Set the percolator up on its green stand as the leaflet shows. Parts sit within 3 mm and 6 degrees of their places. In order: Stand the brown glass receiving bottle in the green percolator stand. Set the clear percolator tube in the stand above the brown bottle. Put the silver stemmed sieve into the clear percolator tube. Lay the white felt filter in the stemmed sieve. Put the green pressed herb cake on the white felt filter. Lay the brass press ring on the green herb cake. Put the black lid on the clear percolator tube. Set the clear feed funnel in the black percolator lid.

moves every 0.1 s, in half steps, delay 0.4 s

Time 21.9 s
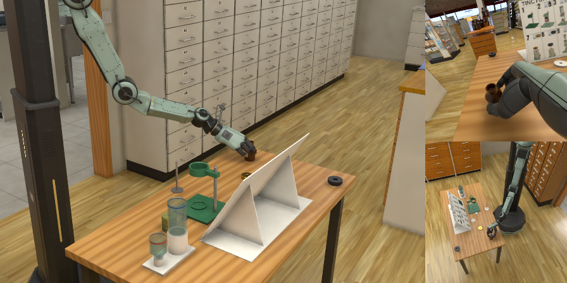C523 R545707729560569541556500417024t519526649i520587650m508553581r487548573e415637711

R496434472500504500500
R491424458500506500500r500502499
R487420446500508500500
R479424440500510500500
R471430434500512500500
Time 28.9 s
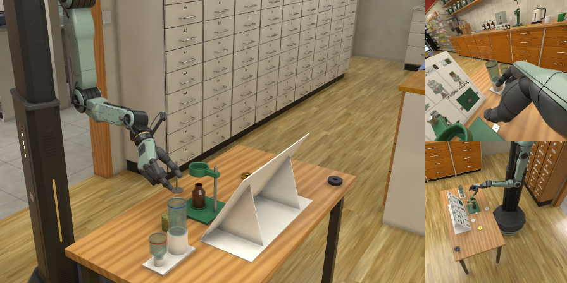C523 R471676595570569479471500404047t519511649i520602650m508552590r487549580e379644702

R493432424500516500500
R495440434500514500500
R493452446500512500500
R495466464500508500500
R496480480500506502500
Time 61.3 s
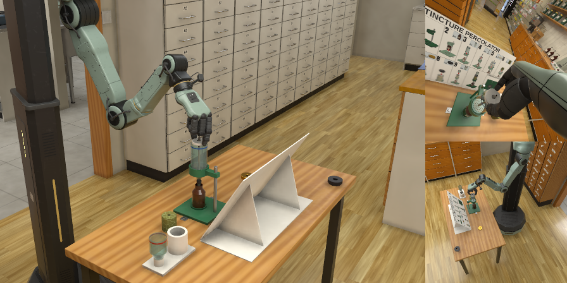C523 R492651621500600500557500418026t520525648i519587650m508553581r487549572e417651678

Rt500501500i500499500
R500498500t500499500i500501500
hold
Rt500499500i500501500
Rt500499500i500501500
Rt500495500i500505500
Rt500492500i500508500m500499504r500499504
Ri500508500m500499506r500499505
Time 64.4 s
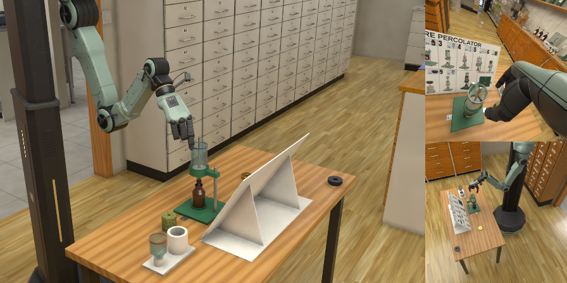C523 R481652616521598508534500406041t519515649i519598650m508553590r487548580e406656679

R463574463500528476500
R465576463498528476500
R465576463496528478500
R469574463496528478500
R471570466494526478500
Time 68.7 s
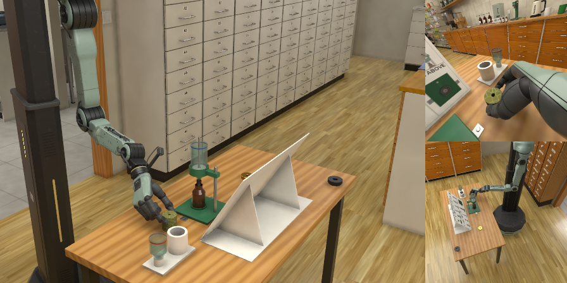C523 R467708589567572481472501404027t520522649i520586650m508553587r487548578e382662698

R506448506m500500496r500501497
R512428514
R518412520498498500500m500500497r500501497
R524404526
R526400526500496500500m500501498r500501497
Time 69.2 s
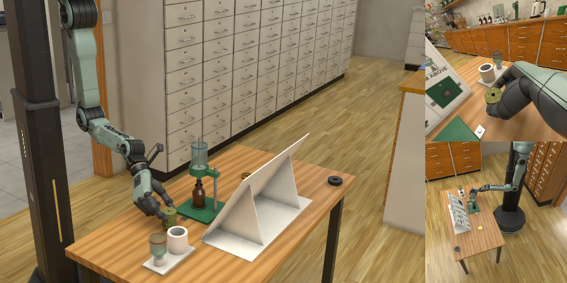C523 R467703589567572480471500404027t520523648i519586650m508553581r487549573e382662698

R526400524
R526402524502496500500
R526400524502496500500m500501499r500501499
R526400524500496500500
R526402526500496500500
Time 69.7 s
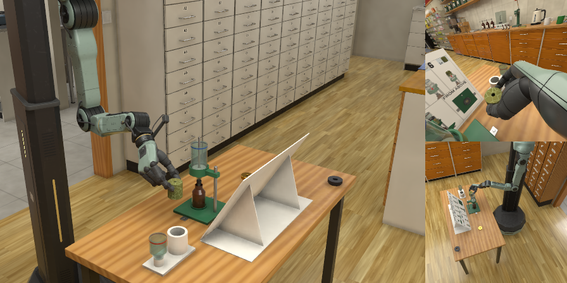C523 R472677595567571481473500404027t520523648i519586650m508553577r487550568e382662698

R528404530502494500500
R531406539502492500500
R535418551500492500500
R539434559500494500500
R537458561500494500500
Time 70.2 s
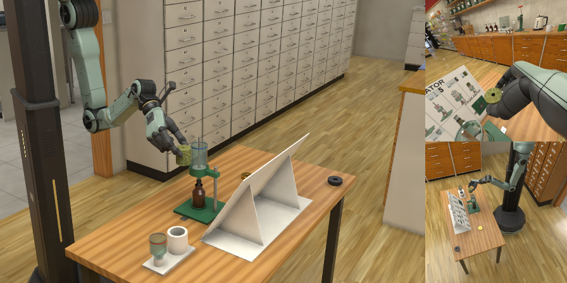C523 R478653602568571482475500403027t520523648i519586650m508555576r487551567e390661691

R531482555
R521500538502496500500
R514508522
R506512510
R502510504
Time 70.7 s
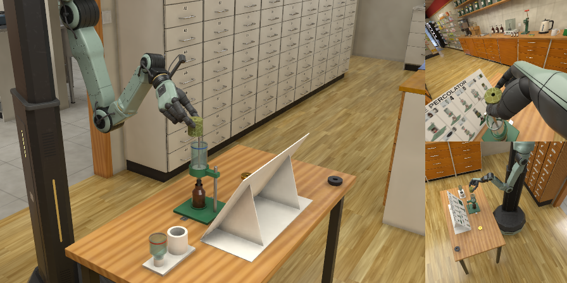C523 R488633616569571486480500402027t520523648i519586650m508555576r487551567e402658687

hold
hold
hold
R498508498
R498516496
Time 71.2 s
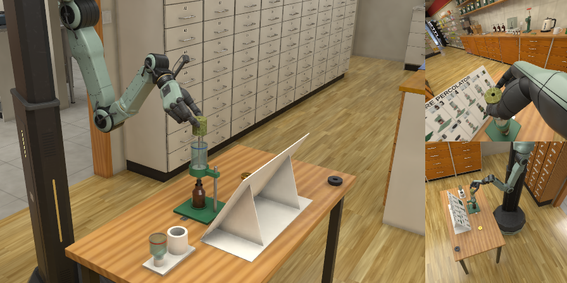C523 R491635622569572488482501402027t520523648i519586650m508555576r487551567e402659689

R500518498
R500520500
R500524502
R500528500
R498530500
R498528500
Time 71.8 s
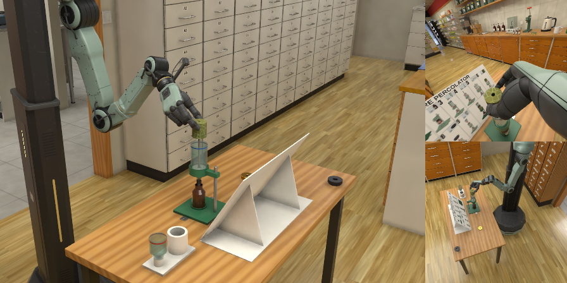C523 R491637621569572488482501402027t520523648i519586650m508555576r487551567e400659690

R500532500
R500538500
R500534502
R498524502
R498514500
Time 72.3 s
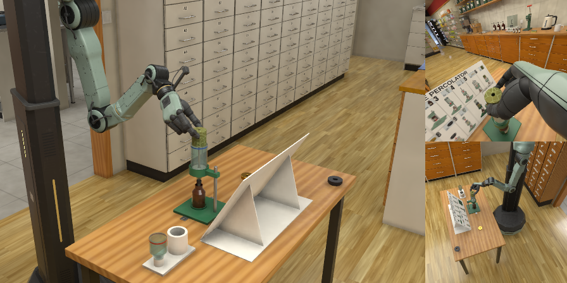C523 R491645622569572488482501402027t520523648i519586650m508555576r487551567e395660693

R500504500
hold
hold
Rt500508499i501492499
Rt500503500i500497500
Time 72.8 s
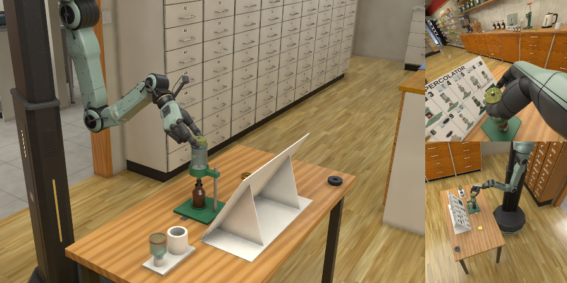C523 R491653622569572488482501402027t520523648i520586650m508555576r487551567e391661695

R500500500t500499500i500501500
hold
Rt500499500i500501500
Ri500501500
Rt500497500i500503500
Rt501493500i500509500m500499504r500499504
Rt500492500i500513500m500498508r500499506
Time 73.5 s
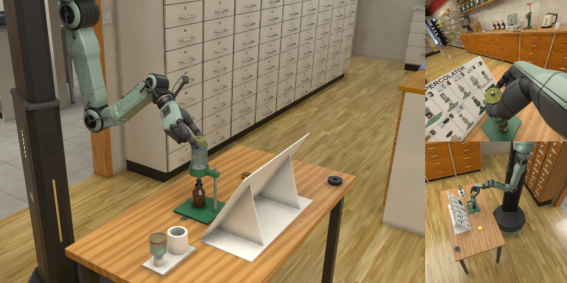C523 R491653622569572488482501402030t519522649i519587650m508555576r487551567e391661695

Rt500496500i500508500m500498509r500499507
Ri500502500m500499508r500499507
Rm500500506r500499506
Rr500499504
Rr500499502
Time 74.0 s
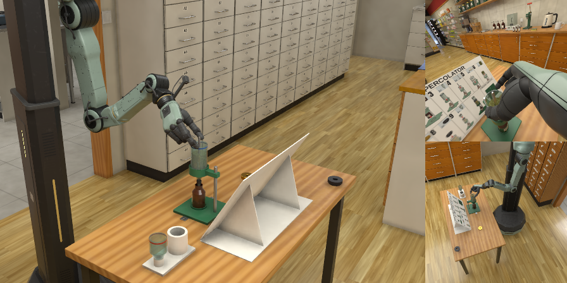C523 R491653622569572488482501402040t520515649i520596650m508553580r487550571e391661695

hold
hold
R488494502
R476488506
R470484514500496500500
R472480524500494500500
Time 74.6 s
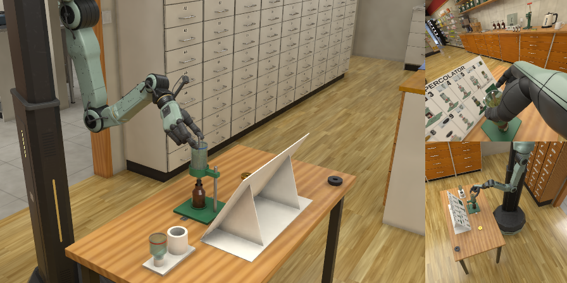C523 R491653622569572488482501402042t519514649i520598650m508552589r487548579e391661695

R479480548500490498500
R489484574500484500500
R507500586498480500500
R525520588500478498500
R541538581500480498500
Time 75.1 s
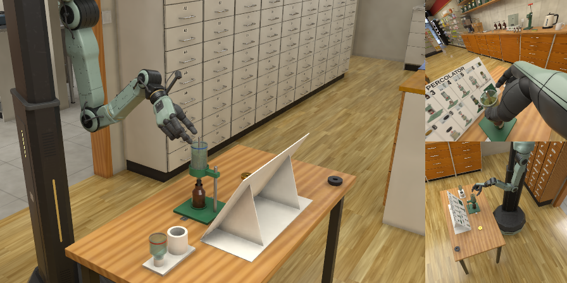C523 R484649626569571490485501401042t519514649i520598650m508552589r487548579e387662697

R553554569500480500500
R559564559502482500500
R561570551502484498500
R561572545502484498500
R561574543500486498500
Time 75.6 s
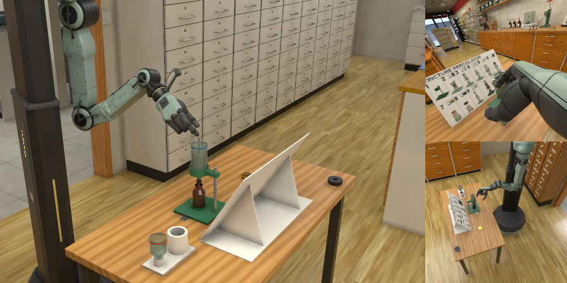C523 R490654649570571501503499400042t519514649i520598650m508552589r487548579e377662703

R561576539500488498500
R559578537502488500500
R559578537500488500500
R559578539500488498500
R557578541500490498500
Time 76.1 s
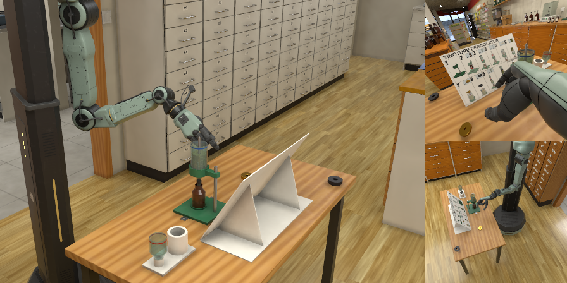C523 R506673663570571512517500401042t519514649i520598650m508552589r487548579e377662702

R555574539500492500500
R545562535502492500500
R536548529502492498500
R524534518
R514522512500498500500
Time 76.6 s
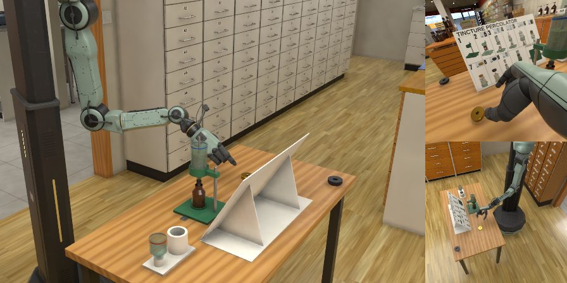C523 R523695674569570519527500404042t519514649i520598650m508552589r487548579e385662701

R510514508
R508510504
R504504502
hold
hold
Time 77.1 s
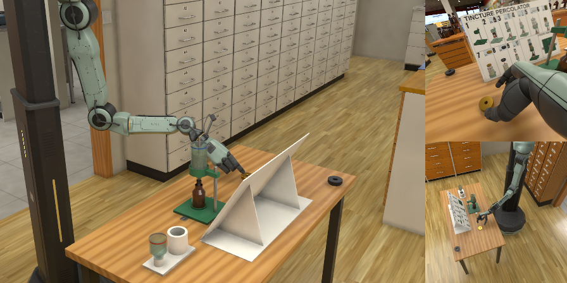C523 R530705680568570522531500405042t519514649i520598650m508552589r487548579e393661701

R506506502
R514516506
R524526508
R530532510
R528532510
R518530506
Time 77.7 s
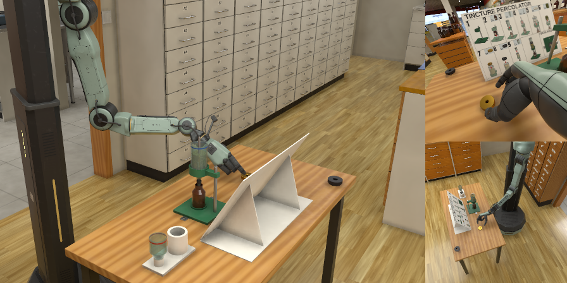C523 R531707681568570523531500405042t519514649i520598650m508552589r487548579e394661701

R510520504
R506512502
hold
hold
Rt499502500i500498500
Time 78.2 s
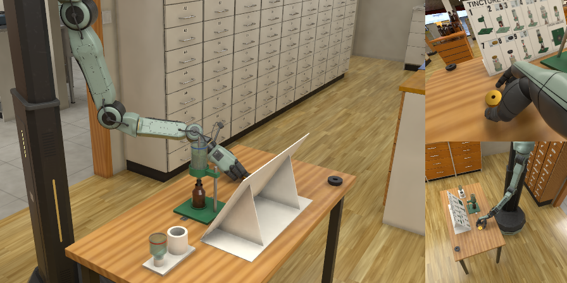C523 R538715683568570522531500405042t519514649i520598650m508552589r487548579e402659701

Rt499505500i500495500
hold
Rt499505500i500495500
Rt499504500i500495500
Rt499504500
Rt499504500i500495500
Rt498504500i499495500
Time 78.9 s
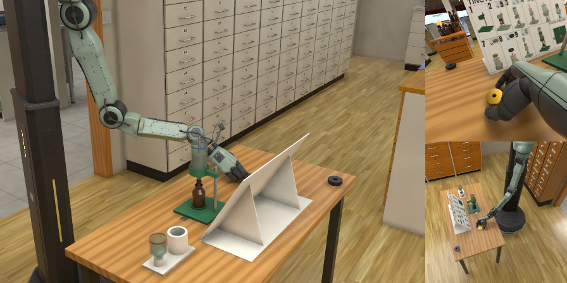C523 R539716684568570523531500405037t521517649i520595650m508552589r487548579e404659701

Rt498504500i499495500
Rt499505500i499500500
Rt499505500
Rt499501499i500497499
Rt499506499i501491499m500500499r500500499
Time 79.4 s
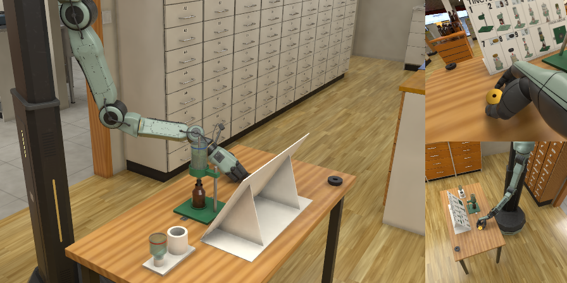C523 R539716684568570523531500405030t521521649i520590650m508552589r487548579e404659701

Rt500511498i502485498m500500496r500500496
Rt500516497i502483497
Rm500500496r500500496
Rt500517497m500500496r500500497
Rm500500496r500500497
Rt500516497m500500496r500501497
R498502500
R498490500m500500496r500501497
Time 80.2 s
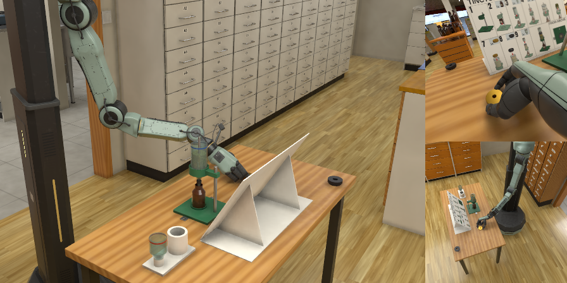C523 R539716684568570523531500405026t521524649i520586650m508552585r487548576e404659701

R498474498
R494446492i502484497m500501497r500501497
R486428482500504500500
R477418468500508500500
R467416457500510500500r500501499
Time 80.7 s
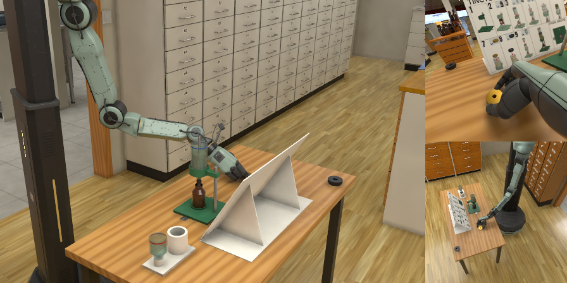C523 R538716684568570522531500405026t520524649i520587650m508553579r487550571e403659702

R461418451500510500500
R457422447500512500500
R457422445500512498500
R457422445500512498500
R459422445500514500500
